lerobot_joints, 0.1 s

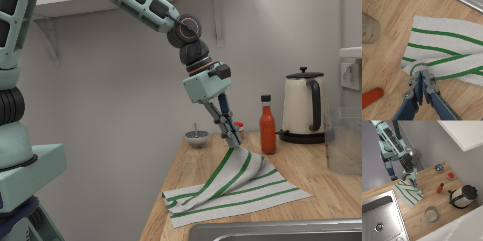R joints 17 27 30 105 -26 34 -112, 590 71 1019, 33 3 -94, -60 -76 -24, 2. Torso joints 389. Camera 571 -672 1225, -14 97 -20, 99 12 -11
{"j1.pos": 16.5, "j2.pos": 27.1, "j3.pos": 30.3, "j4.pos": 105.0, "j5.pos": -26.1, "j6.pos": 34.0, "j7.pos": -111.8, "grip.pos": 2, "t1.pos": 388.7}

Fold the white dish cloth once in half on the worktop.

{"j1.pos": 27.2, "j2.pos": 30.7, "j3.pos": 36.8, "j4.pos": 98.3, "j5.pos": -15.5, "j6.pos": 40.6, "j7.pos": -121.7, "grip.pos": 3, "t1.pos": 388.6}
